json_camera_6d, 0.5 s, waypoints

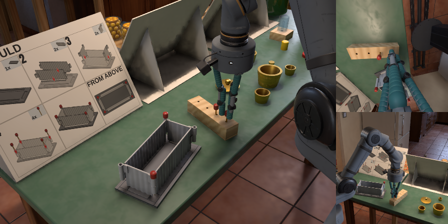R 157 -1 928, 2 82 58, 97 12 -21, 12. Base. Camera 614, -2 -81 -58
{"arm": {"position": [0.157, -0.001, 0.928], "rotation": [0.235, -0.566, 0.790, 0.972, 0.117, -0.206], "gripper": 0.012}, "base": [0.000, 0.000, 0.000]}

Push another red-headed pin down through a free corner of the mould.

{"arm": {"position": [0.147, -0.054, 0.884], "rotation": [0.234, -0.567, 0.789, 0.972, 0.117, -0.204], "gripper": 0.000}, "base": [0.000, 0.000, 0.000]}
